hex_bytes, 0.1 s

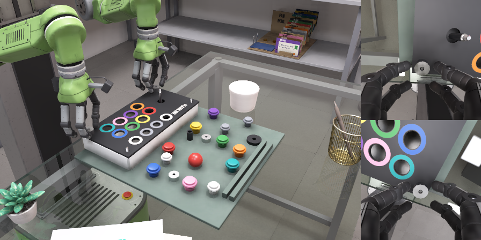R -249 482 705, 0 100 0, -16 0 -99, 32, tips 19 -23 146, 18 25 146, -18 23 147, -18 -23 147. L -97 481 932, 0 100 0, -53 0 -85, 35, tips 19 27 146, 18 -24 147, -18 -23 147, -18 23 147. Base. Camera 551, -1 55 84, 100 2 0

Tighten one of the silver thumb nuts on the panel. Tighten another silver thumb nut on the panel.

80D8237FE8017FF531C148008008008008008008008008008008008008128287FB806801555C01800800800800800800800800800800800800800800800
